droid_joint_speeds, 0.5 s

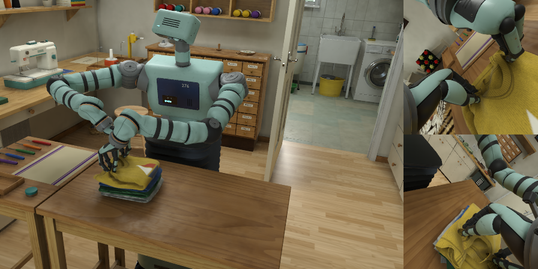R joints 71 67 -60 116 124 -61 -22, 433 -102 100, 0 11 -99, -4 99 11, 0, tips 12 33 106, 19 43 106, 3 42 106. L joints 82 13 -45 64 104 -95 -4, 545 -95 95, 0 11 -99, -1 99 11, 0, tips 13 -31 106, 19 -43 106, 4 -43 106. Torso joints 189. Base. Camera 1472 443 689, -89 -22 -40, -26 96 5

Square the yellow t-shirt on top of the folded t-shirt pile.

[-0.21, 0.11, 0.15, -0.01, 0.19, 0.07, -0.31, 1.00, 0.000, 0.000, 0.000, 0.000, 0.000, 0.000, 0.000, 0.000, 0.000, 0.20, -0.19, -0.05, -0.40, -0.02, -0.05, -0.03, 1.00, 0.000, 0.000, 0.000, 0.000, 0.000, 0.000, 0.000, 0.000, 0.000, 0.000, 0.000, 0.000, 0.000]
